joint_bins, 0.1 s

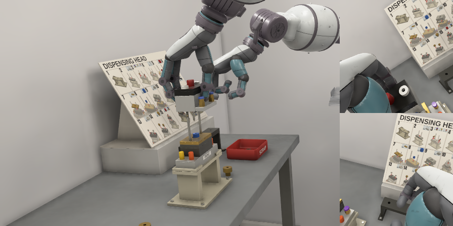R joints 132 32 -84 98 73 -61 70, 823 81 202, -7 40 -92, 99 16 0, 14, tips 24 34 133, 26 83 135, 9 54 93. L joints 4 136 36 107 90 -53 64, 792 282 256, 1 0 -100, -99 -17 -1, 44, tips 21 -25 153, 29 -89 154, 6 -90 154. Torso joints 279. Camera 199 1113 404, 61 -77 -18, -79 -60 -11

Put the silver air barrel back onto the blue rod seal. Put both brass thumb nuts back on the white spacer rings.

128 128 128 128 128 128 128 30 128 128 128 128 128 128 128 128 128 128 128 128 129 127 129 129 63 128 128 128 128 128 128 128 128 128 128
